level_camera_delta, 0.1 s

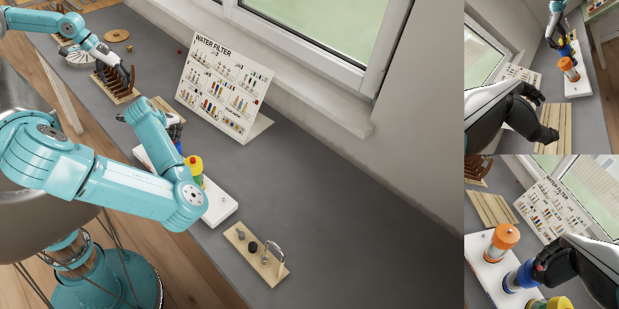R -196 770 780, 0 100 -1, 51 1 86, 8, tips 15 34 124, 24 54 125, 6 59 125. L -418 713 1026, 0 100 0, -98 0 18, 62, tips 15 -8 125, 24 -85 126, 6 -85 126. Base. Camera 948, 0 73 68, 100 0 0

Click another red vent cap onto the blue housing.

R500500500500500500502t500499500i500502500m500501500 L500500500t500500500i500499500m500500500 B500500500
